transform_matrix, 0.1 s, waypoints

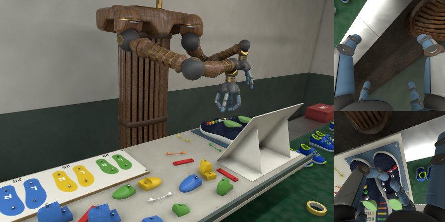R 456 241 119, 11 -14 -98, 89 46 3, 13, tips 0 -16 163, 146 0 158, 0 16 163, -143 0 160. L 267 605 220, 0 0 -100, 0 -100 0, 195, tips 0 110 179, 110 0 179, 0 -110 179, -110 0 179. Base. Camera 1336 -947 557, -74 60 -31, 62 79 4
right matrix: -0.450 0.886 0.108 0.456 0.876 0.462 -0.138 0.241 -0.172 0.033 -0.985 0.119; gripper: 0.013; thumb: 0.000 -0.016 0.163; index: 0.146 0.000 0.158; middle: 0.000 0.016 0.163; ring: -0.143 0.000 0.160
left matrix: 1.000 0.000 -0.003 0.267 0.000 -1.000 -0.001 0.605 -0.003 0.001 -1.000 0.220; gripper: 0.195; thumb: 0.000 0.110 0.179; index: 0.110 0.000 0.179; middle: 0.000 -0.110 0.179; ring: -0.110 0.000 0.179
base: 0.000 0.000 0.000

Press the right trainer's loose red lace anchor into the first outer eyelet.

right matrix: -0.109 0.994 0.028 0.455 0.972 0.113 -0.207 0.254 -0.209 0.005 -0.978 0.100; gripper: 0.012; thumb: 0.000 -0.015 0.163; index: 0.146 0.000 0.157; middle: 0.000 0.015 0.163; ring: -0.147 0.000 0.157
left matrix: 1.000 0.000 -0.001 0.267 0.000 -1.000 -0.001 0.605 -0.001 0.001 -1.000 0.220
